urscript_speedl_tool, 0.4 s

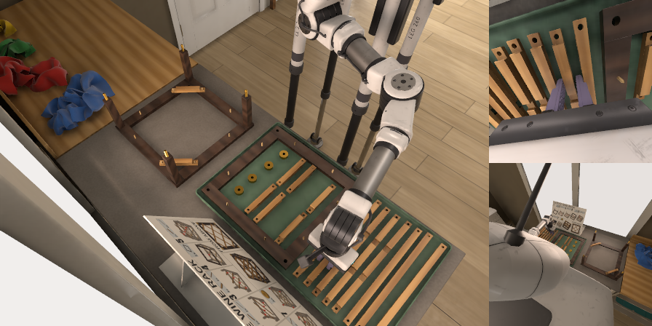R 173 914 286, 0 100 0, -70 0 71, 21. Base. Camera 934, -3 84 54, 100 4 0

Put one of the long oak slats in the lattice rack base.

speedl(in_tool([0.000, 0.000, 0.001, 0.00, 0.00, 0.00]), a=5)
rq_move(255)
set_base([0.000, 0.000, 0.000])
